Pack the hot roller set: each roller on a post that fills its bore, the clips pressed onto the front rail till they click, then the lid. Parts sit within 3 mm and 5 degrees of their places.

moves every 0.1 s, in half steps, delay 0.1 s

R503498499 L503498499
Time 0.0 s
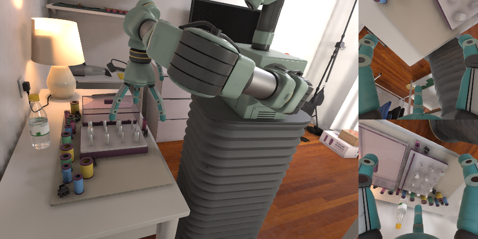C526 R469561471500600500524500403142t500418647i571541647m429541647e476524537 L476568394500600500476500597142t500582647i571459647m429459647e511514333

B499499503
B498496512
B496492524
B494488536
B491485547
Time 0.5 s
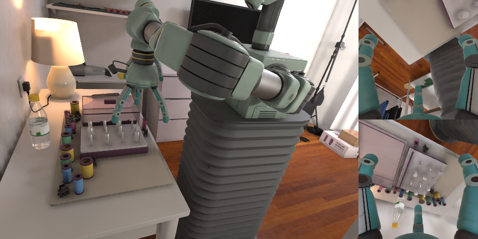C526 R468561467500600500530500405142t500418647i571541647m429541647e471524534 L480569391500600500470500595142t500582647i571459647m429459647e519514333

B490481557
B489478565
B488476571
B487475575
B487474578
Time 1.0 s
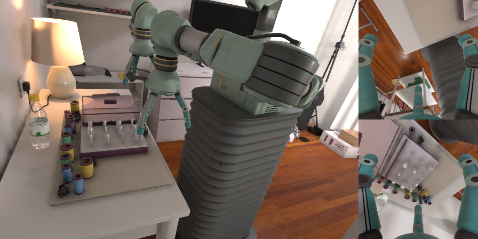C526 R467561453500600500552500415142t500418647i571541647m429541647e455524518 L498568382500600500448500585142t500582647i571459647m429459647e550514335

B487474579
B487475577
B488476573
B489478568
B490480561
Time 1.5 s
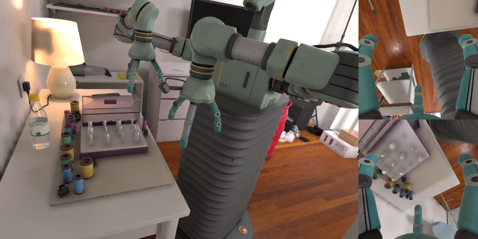C526 R471561437500600500574500432142t500418647i571541647m429541647e441524496 L520568377500600500426500568142t500582647i571459647m429459647e583514346

B491483552
B493486541
B494490530
B496494518
hold
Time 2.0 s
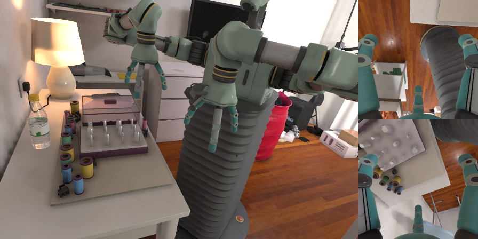C526 R475561429500600500582500443142t500418647i571541647m429541647e437524484 L532568377500600500418500557142t500582647i571459647m429459647e598514355

hold
hold
hold
hold
R495508489500496500500t500502500i499499500m501499500
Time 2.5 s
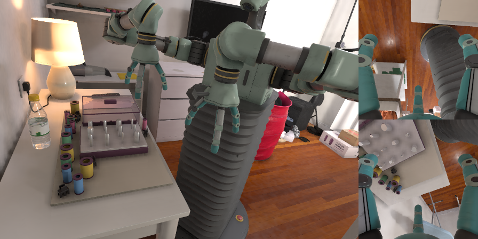C526 R475561429500600500582500443142t500418647i571541647m429541647e437524483 L532568376500600500418500557142t500582647i571459647m429459647e598514355

R485520473501492503500t500510500i492495500m508495500
R473540451502486504500t500512500i490494500m510494500
R463554434504482505500t500510500i491495500m509495500
R454564418503478507500t500507499i491495499m509495499
R448572409503474507500t500506500i491495500m509495500
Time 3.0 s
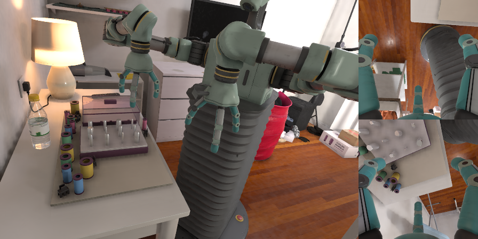C526 R469570418498600502588503452119t500432647i558533647m442533647e438526478 L532568376500600500418500557142t500582647i571459647m429459647e598514355

R443576406502472508500t500505500i490495500m510495500
R441578405502472508500t500506500i490494500m510494500
R442578403501472510500t500507500i490494500m510494500
R445578403499472509500t500508500i490494500m510494500
R445578403499472509500t500508500i490494500m510494500
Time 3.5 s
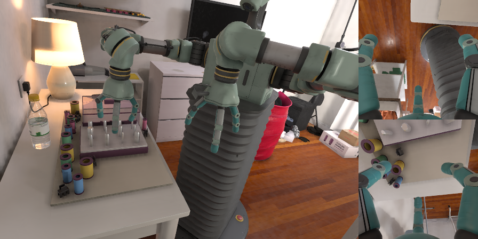C526 R456587398492600503595508471089t500443647i543525647m457525647e442532464 L532568377500600500418500557142t500582647i571459647m429459647e598514355

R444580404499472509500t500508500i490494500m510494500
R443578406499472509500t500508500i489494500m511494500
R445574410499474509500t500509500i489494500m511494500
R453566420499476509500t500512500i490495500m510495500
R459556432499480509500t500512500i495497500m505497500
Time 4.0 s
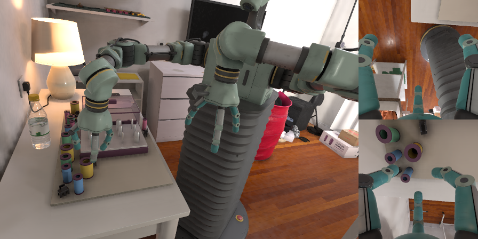C526 R443604378487599502599513490055t500457647i528516647m472516647e452540448 L532568376500600500418500557142t500582647i571459647m429459647e598514355

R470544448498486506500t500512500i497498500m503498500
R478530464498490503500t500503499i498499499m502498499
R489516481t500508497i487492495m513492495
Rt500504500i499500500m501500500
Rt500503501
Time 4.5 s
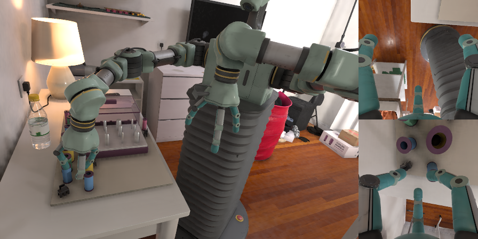C526 R438610370485599501599515497032t500470645i519511645m481510645e460544439 L532568376500600500418500557142t500582647i571459647m429459647e599514355

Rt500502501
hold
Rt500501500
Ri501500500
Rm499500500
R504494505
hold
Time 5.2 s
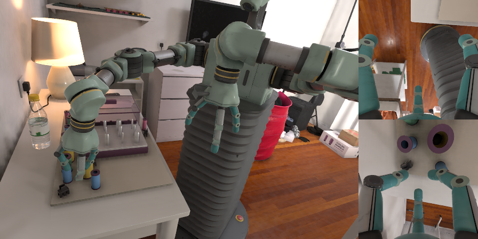C526 R439610370485599500599515497040t500472646i524514647m476514647e460544440 L532568376500600500418500557142t500582647i571459647m429459647e599514355

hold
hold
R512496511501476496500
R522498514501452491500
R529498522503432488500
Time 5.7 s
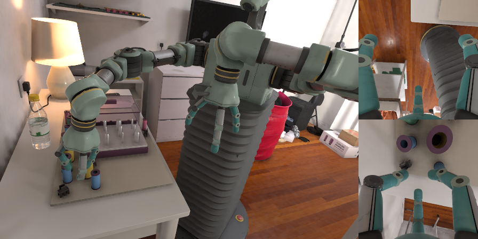C526 R440610371487599499599513509040t500472646i524514647m476514647e458544442 L532568376500600500418500557142t500582647i571459647m429459647e599514355

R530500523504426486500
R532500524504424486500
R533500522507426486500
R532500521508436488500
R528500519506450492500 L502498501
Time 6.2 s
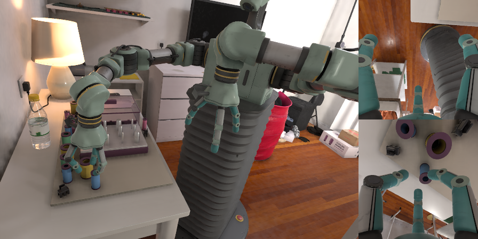C526 R447611375497600499581503558040t500472646i524514647m476514647e454543446 L532568377500600500418500557142t500582647i571459647m429459647e599514355

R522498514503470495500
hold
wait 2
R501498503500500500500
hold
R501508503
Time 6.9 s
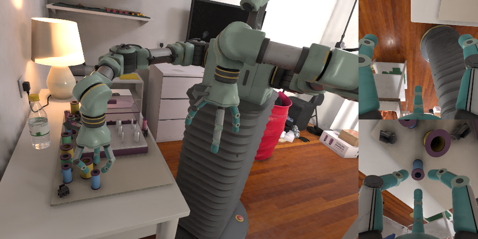C526 R449611377500600500573500569040t500472646i524514647m476514647e453543447 L532568376500600500418500557142t500582647i571459647m429459647e599514355

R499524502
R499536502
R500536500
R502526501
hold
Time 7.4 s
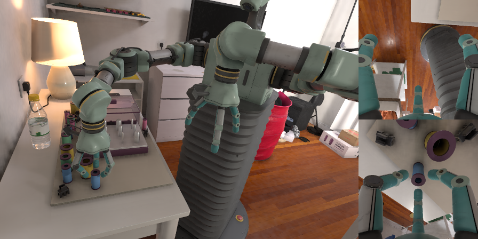C526 R449617376500600500573500569040t500472646i524514647m476514647e454547446 L532568376500600500418500557142t500582647i571459647m429459647e599514355

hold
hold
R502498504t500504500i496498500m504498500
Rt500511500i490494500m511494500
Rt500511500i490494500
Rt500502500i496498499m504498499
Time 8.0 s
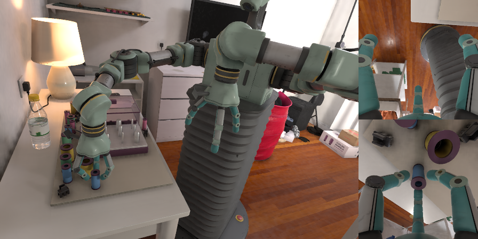C526 R449618376500600500573500569027t500479646i519511647m481511647e454547446 L532568376500600500418500557142t500582647i571459647m429459647e599514355

Rt500506497i491495495m508495495
Rt500511494i485491491m515491491
R502494501t500514493i483490490m517491490
R502480501m516491491
R502462504t500513494
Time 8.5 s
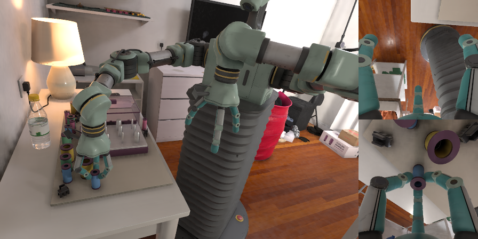C526 R449618376500600500573500569021t500481646i516510646m484509646e454547446 L532568376500600500418500557142t500582647i571459647m429459647e599514355

R501436510
R497416519
R492408545
R485410572
R481430600e443468592
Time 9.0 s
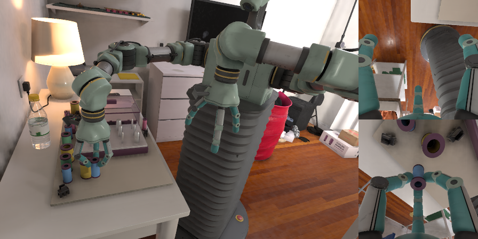C526 R448604380499600500573501569021t500481646i516510646m484509646e448537453 L532568376500600500418500557142t500582647i571459647m429459647e599514355

R477452617
R474470625501498498500
R475478627
R476482626i484489491m515492492
R476484626
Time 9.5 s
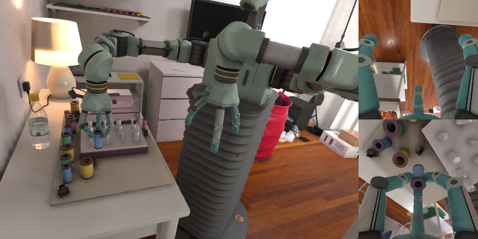C526 R442595405500600500572501569021t500481646i516510646m484509646e437534479 L532568377500600500418500557142t500582647i571459647m429459647e599514355

R476484629
R475484630
R477486627
R479488618
R481490603
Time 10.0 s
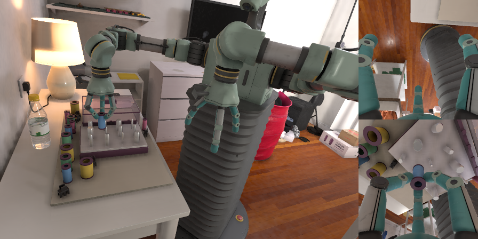C526 R437593432500600500572500569021t500481646i516510646m484509646e434533505 L532568377500600500418500557142t500582647i571459647m429459647e599514355

R485496586
R491504564
R495510540
R498508521
R502504508
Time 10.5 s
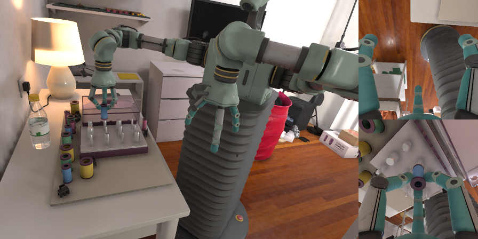C526 R434593447500600500572500569021t500481646i516510646m484509646e435534518 L532568377500600500418500557142t500582647i571459647m429459647e599514355

Ri485488491
hold
hold
hold
hold
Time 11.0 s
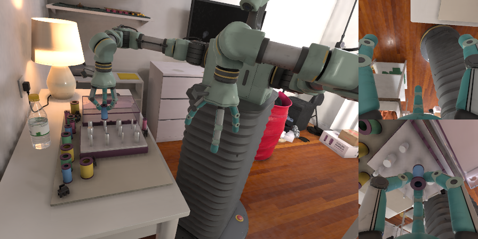C526 R434594448500600500572500569021t500481646i517509646m485509645e435534518 L532568377500600500418500557142t500582647i571459647m429459647e599514355

R503496499
R502496497
hold
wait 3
R508502503499500504500
R509506504498500506500m514491493
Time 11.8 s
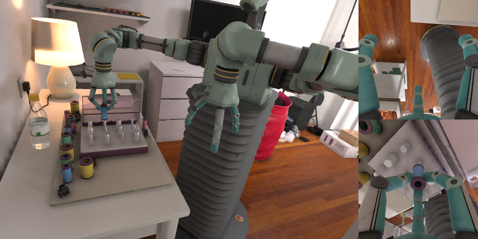C526 R434594447500600500572500569021t500481646i517509646m485509645e435534518 L532568377500600500418500557142t500582647i571459647m429459647e599514355

R509514504498500506500
R507520504
R503532502
R502544501
R502552501
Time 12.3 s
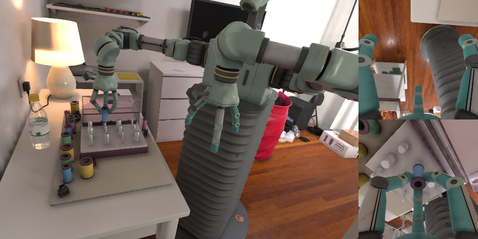C526 R435599448497600499572503569021t500481646i517509646m484509646e435536519 L532568377500600500418500557142t500582647i571459647m429459647e599514355

R503552499
R503542499
R503530502
R503516502
hold
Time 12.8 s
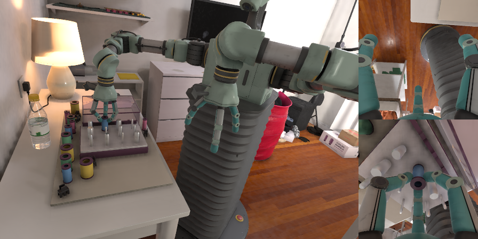C526 R434609448497600500572502569021t500481646i517509646m485509646e435540518 L532568377500600500418500557142t500582647i571459647m429459647e599514355

hold
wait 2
R502498501t500507497i492494496m507496497
R503496502t500499500i499500500m501500500
R503494502t500499500i501501500m499501500
R503490502t500498500i502501500m498501500
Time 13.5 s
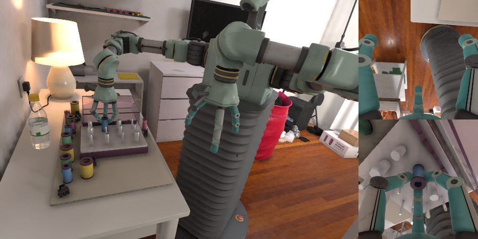C526 R434609448497600499572503569024t500479646i518510646m484509646e435540518 L532568377500600500418500557142t500582647i571459647m429459647e598514355

R503480499t500497500i503502500m497502500
R502466501t500492500i507504500m491505500
R493444503t500491500i508505500m491505500
R480430508m493504500
R446440516
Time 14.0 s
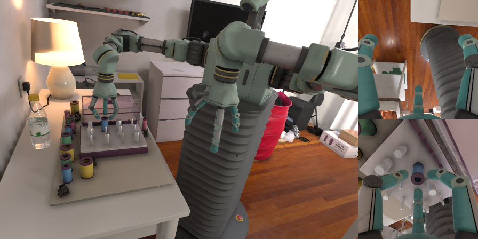C526 R433601448497600499572503569044t500469646i526515646m475514646e435537519 L532568377500600500418500557142t500582647i571459647m429459647e599514355

R413466526501502498500
R390502532
R381530533501500498500
R383546535501500498500
R390550535501500498500
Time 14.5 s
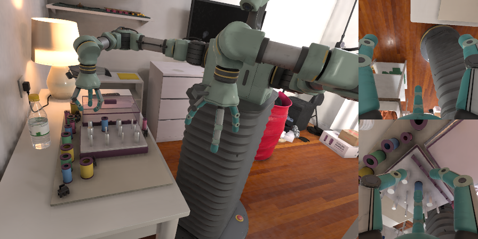C526 R411601454499600500572501569046t500469646i527516646m473515646e435537521 L532568377500600500418500557142t500582647i571459647m429459647e598514355

R404544532
R419538527500500500500
R441528520
R458520515
R477508509
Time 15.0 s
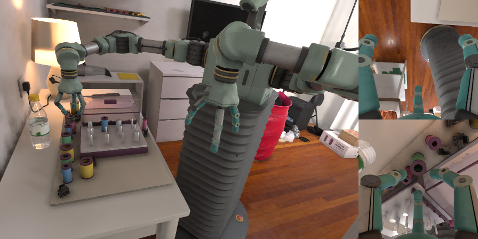C526 R394610460500600500572500569047t500469646i527516646m473515646e435540517 L532568377500600500418500557142t500582647i571459647m429459647e599514355

hold
hold
hold
R503516499
R503534499e498508484
R503542499e498514482
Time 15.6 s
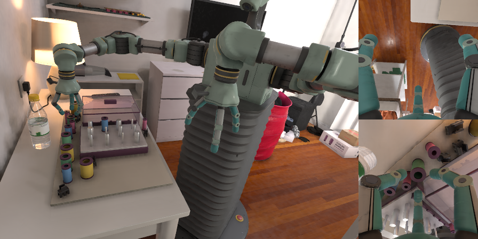C526 R393612460500600500572500569047t500469646i527516646m473515646e434541516 L532568377500600500418500557142t500582647i571459647m429459647e599514355

R503534499
R503520502
R503508502
hold
hold
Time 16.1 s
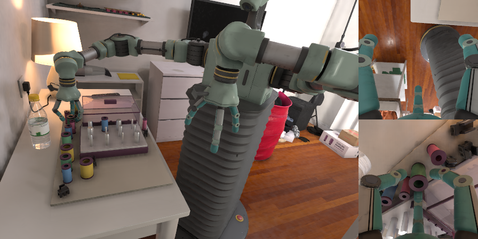C526 R393618460500600500572500569047t500469646i527516646m473515646e434542515 L532568377500600500418500557142t500582647i571459647m429459647e599514355

hold
Rt500507500i493496500m507496500
Rt500511500i490495500m510495500
Rt500511500i490495500m509495500
Rt500502499i496498498m504498498
Rt500506497i490494495m510494495
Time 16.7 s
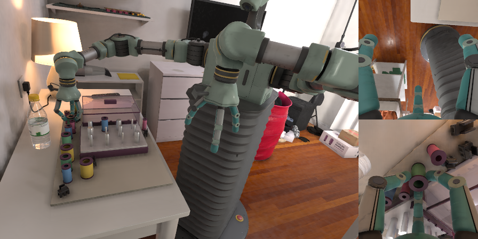C526 R393618460500600500572500569031t500477647i520512647m480512647e434542515 L532568377500600500418500557142t500582647i571459647m429459647e599514355

Rt500511494i484490491m516491491
R502486501t500513495m516491492
R502470501t500512495
R503446502
R504420501
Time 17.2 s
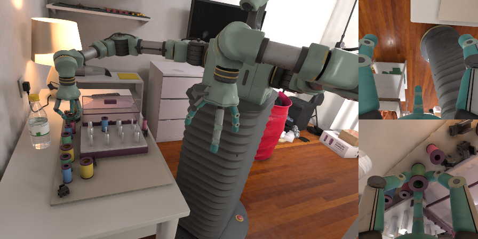C526 R392615460500600500573500569028t500477646i520511646m481511645e434541516 L532568377500600500418500557142t500582647i571459647m429459647e599514355

R509400497
R518384491
R539390478
R566410460
R589444446
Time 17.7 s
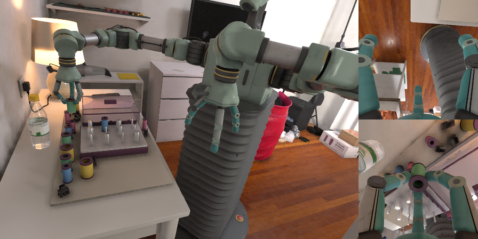C526 R398594457499600500573501569028t500477646i520511646m481511645e435533518 L532568377500600500418500557142t500582647i571459647m429459647e599514355

R600476437
R598500440
R589510446
R571510459
R554508469
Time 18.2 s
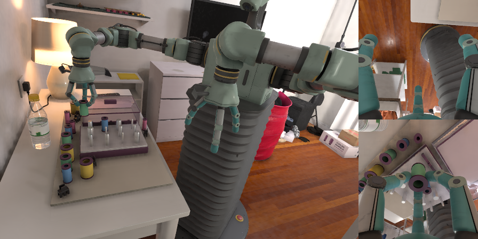C526 R416593445499600500573500569028t500477646i520511646m481511645e434533513 L532568376500600500418500557142t500582647i571459647m429459647e599514355

R537504481
hold
hold
R504496501
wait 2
R503502499
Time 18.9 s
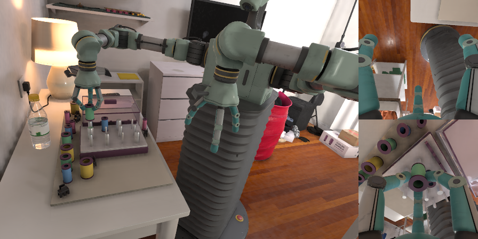C526 R421593442500600500572500569028t500477646i520511646m481511645e434534512 L532568377500600500418500557142t500582647i571459647m429459647e599514355

R504508501499500502500
R504516501
R504520501
R502532501
R502544501499500502500
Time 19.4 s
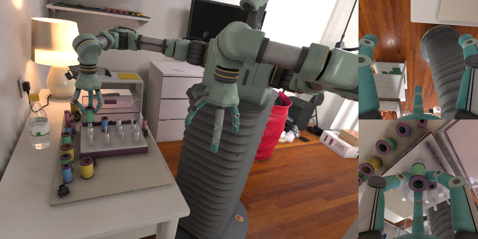C526 R421598442499600500573501569028t500477646i520511646m481511645e434535512 L532568377500600500418500557142t500582647i571459647m429459647e599514355

R502552501
R503552502
R502542501
R503530499i485490492m514492493
R503516499
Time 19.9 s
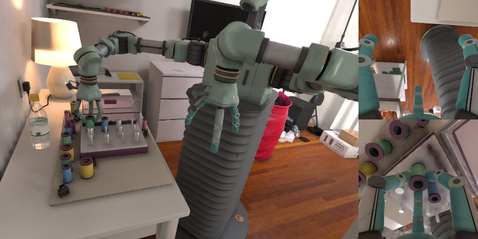C526 R421608442499600499573501569028t500477646i520511646m481511645e434540512 L532568377500600500418500557142t500582647i571459647m429459647e599514355

hold
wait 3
R502498501t500506498i492495497m507496497
R502496501t500499500i499500500m501500500
R503494502t500498500i501501500m499501500
R504490501t500497500i502501500m498501500
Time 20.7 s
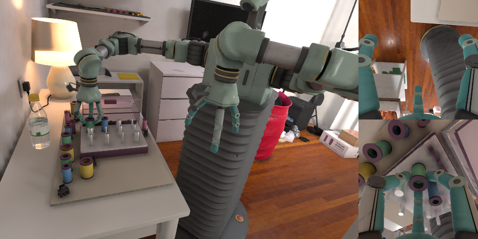C526 R421609442499600499573502569032t500476646i521512646m480512646e434540512 L532568377500600500418500557142t500582647i571459647m429459647e598514355

R504482501t500497500i503501500m497502500
R502470501t500497500i503501500
R498450503m497502500
R488440507t500498500i502502500m497502500
R461454515i502502500m497501500e499474497 Le497500501
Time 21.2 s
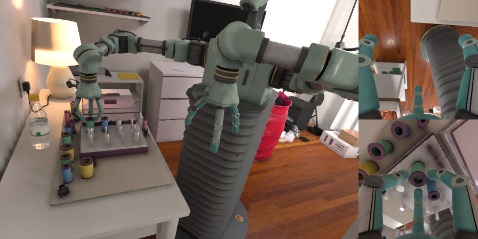C526 R420602443498600499572502569040t500472646i524514646m476514646e434537513 L532568377500600500418500557142t500582647i571459647m429459647e599514355

R433482525501500498500t500498501m498501501
R418518532m498501501
R417542534
R429552530503500499500
R443550524
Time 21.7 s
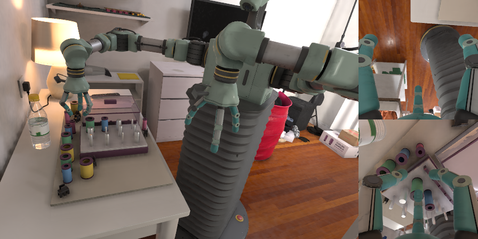C526 R404605449500600500573500569044t500470647i526515646m474515647e434537512 L532568377500600500418500557142t500582647i571459647m429459647e599514355

R460538517
R472526513
R486512507
hold
R500498500
